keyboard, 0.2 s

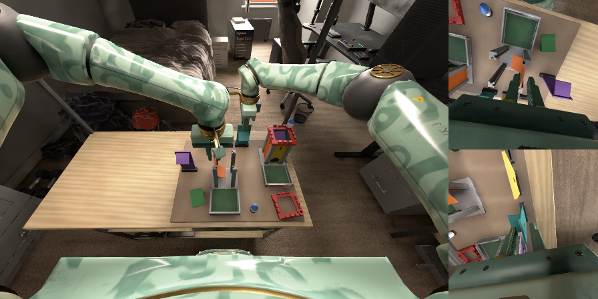R 84 432 452, -1 100 1, -1 -1 100, 26. L -32 401 275, 0 100 0, -100 0 -1, 17. Base. Head 0 53. Camera 587, 0 80 60, 100 0 0

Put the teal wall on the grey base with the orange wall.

R> f8 s1 x26 L> r3
